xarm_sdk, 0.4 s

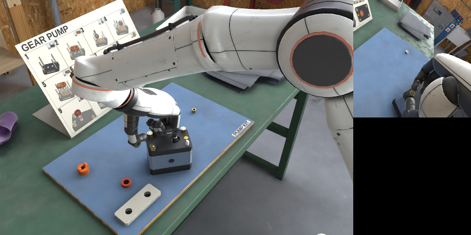R 626 -89 98, 0 0 -100, -18 -98 0, 8, tips 25 45 155, 25 87 156, 9 62 105, -14 57 94, -30 55 84. Base. Camera 199 396 708, 44 -62 -64, -82 -58 0
arm.set_servo_cartesian([626.3, -89.2, 97.7, -180.0, 0.2, -10.2])
arm.set_gripper_position(49)
arm.move_thumb(24.7, 45.1, 154.7)
arm.move_index(25.3, 86.6, 155.7)
arm.move_middle(9.1, 62.0, 104.9)
arm.move_ring(-14.1, 56.7, 93.8)
arm.move_little(-30.1, 55.4, 84.5)
base.move(0.0, 0.0, 0.0)

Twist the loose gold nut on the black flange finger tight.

arm.set_servo_cartesian([626.7, -90.1, 98.4, -180.0, 0.2, -5.7])
arm.set_gripper_position(54)
arm.move_thumb(25.1, 45.5, 154.9)
arm.move_index(25.2, 87.8, 155.9)
arm.move_middle(9.1, 62.0, 105.1)
arm.move_ring(-14.2, 56.9, 93.3)
arm.move_little(-29.6, 55.3, 84.3)
base.move(0.0, -0.1, 0.0)
